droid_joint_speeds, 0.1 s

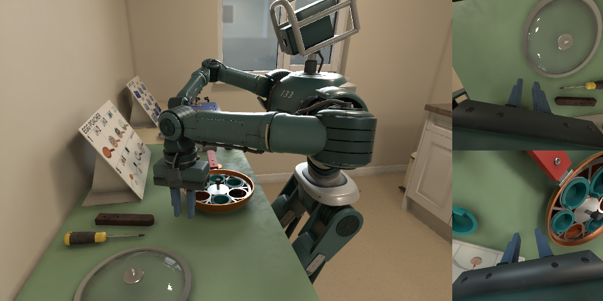R joints 107 33 -116 102 -71 57 10, 456 -77 84, 1 28 -96, -77 61 17, 30. L joints 119 63 -117 104 -78 86 -73, 441 329 148, 0 0 -100, 93 -36 0, 21. Torso joints 380. Base. Camera 420 859 514, -13 -91 -38, -99 14 0

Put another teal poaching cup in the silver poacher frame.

[0.22, -0.01, -0.34, -0.28, 0.00, 0.37, 1.34, 0.73, 0.00, 0.00, 0.00, 0.00, 0.00, 0.00, 0.00, 0.81, 0.000, 0.000, 0.000, 0.00]
